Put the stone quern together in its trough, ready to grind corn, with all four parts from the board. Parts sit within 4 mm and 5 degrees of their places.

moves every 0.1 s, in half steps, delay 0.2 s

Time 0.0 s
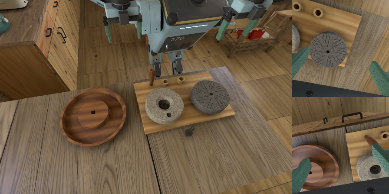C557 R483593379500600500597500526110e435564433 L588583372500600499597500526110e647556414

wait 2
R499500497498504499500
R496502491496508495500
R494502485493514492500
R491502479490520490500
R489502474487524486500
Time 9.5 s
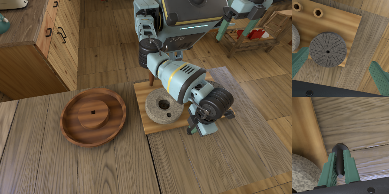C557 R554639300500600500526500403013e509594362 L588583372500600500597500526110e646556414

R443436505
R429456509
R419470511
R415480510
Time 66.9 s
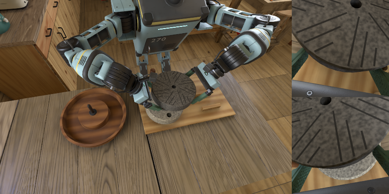C557 R516629331563576515521501402110e425605372 L549629338438576482473500596110e638590402

B499489500
B499489499
B499490499
B499491500
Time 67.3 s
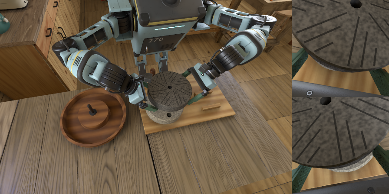C557 R511629330563576515521501402110e420605371 L544629337438576483473500596110e633590402

B499491500
B499492500
B499493500
B499495500
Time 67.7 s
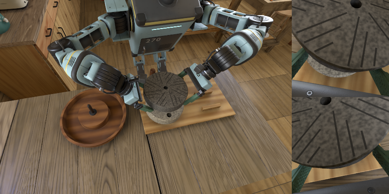C557 R507629329563576514521501402110e416605371 L540629336438576483473500596110e629590401

B499496500
hold
B500499500
B500499500
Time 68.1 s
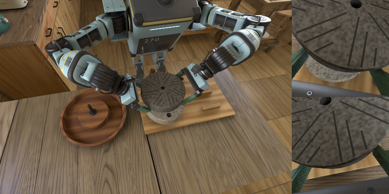C557 R505629329563576515521501402110e415605371 L538629336438576483473500596110e628590401

B500497500
B500496500
B499494500
B499493500
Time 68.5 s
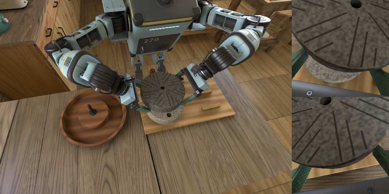C557 R504629329563576515521501402110e414605370 L537629336438576483473500596110e627590401

B499492500
B499491500
B499490500
B499490500
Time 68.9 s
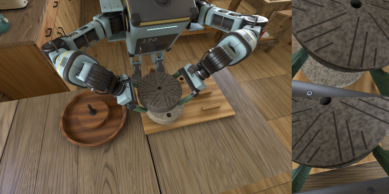C557 R501629328563576515521501402110e410605370 L534629336438576483473500596110e623590400

B499490500
B499490500
B499490500
B499491500
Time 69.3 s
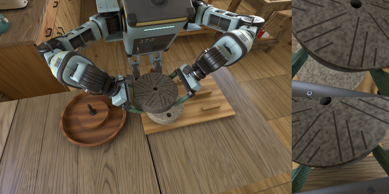C557 R497629328563576515521501402110e406605369 L530629335438576483473500596110e619590399

B499492500
B499493500
B499494500
B499495500
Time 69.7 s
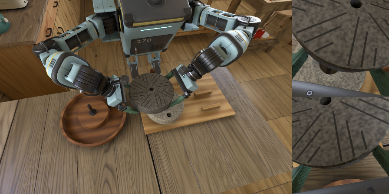C557 R493629327563576515521501402110e402605369 L526629334438576483473500596110e615590399

B499496500
hold
hold
B500499500
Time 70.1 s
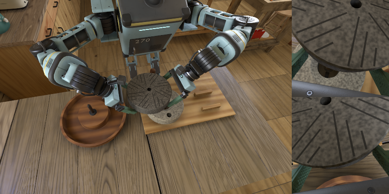C557 R491629327563576515521501402110e401605369 L524629334438576483473500596110e614590399

B500497500
B500495499
B499493499
B499492500
